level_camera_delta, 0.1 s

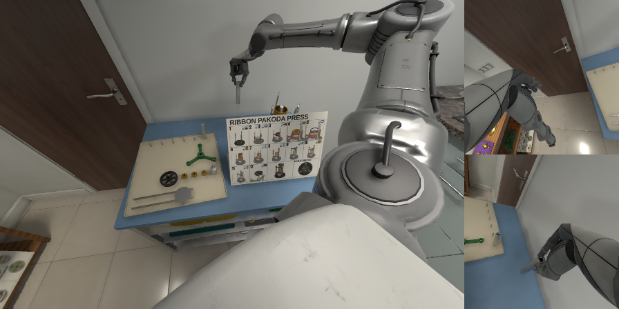R 30 340 706, -1 100 0, -80 -1 60, 5, tips 16 36 134, 18 65 135, 7 48 68, -11 46 60. L -559 176 175, 0 100 0, 57 0 -82, 104, tips 9 10 133, 25 -112 135, 7 -113 135, -11 -113 131. Base. Head -35 50. Camera 641, 0 77 63, 100 0 0

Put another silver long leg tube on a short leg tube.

R560482517499505499495t502519493i503481493m500500500r500499501 L500500500500500500500 B500500500 E500500
